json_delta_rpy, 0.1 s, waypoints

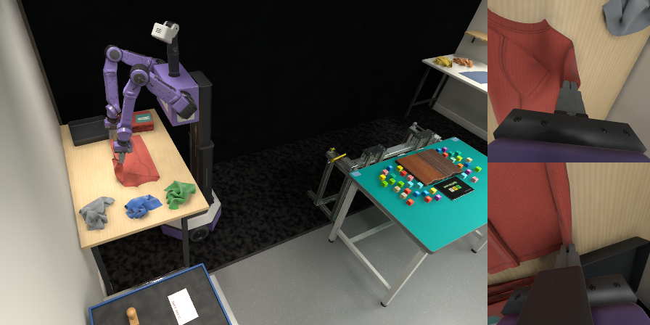R 448 -189 865, 23 -1 -97, 97 0 23, 4. L 446 166 934, 24 0 -97, 97 0 24, 2. Base. Camera 563 1729 2219, -39 -65 -65, -89 46 8

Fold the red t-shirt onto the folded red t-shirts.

{"right": {"position": {"x": -20.2, "y": 0.4, "z": -5.2}, "rotation": {"roll": 0.5, "pitch": -3.6, "yaw": 0.0}, "grip": 0.03}, "left": {"position": {"x": -52.4, "y": 0.0, "z": -14.5}, "rotation": {"roll": -0.1, "pitch": -5.3, "yaw": 0.0}, "grip": 0.00}, "base": {"forward": -0.2, "left": 0.0, "turn_left": 0.0}}
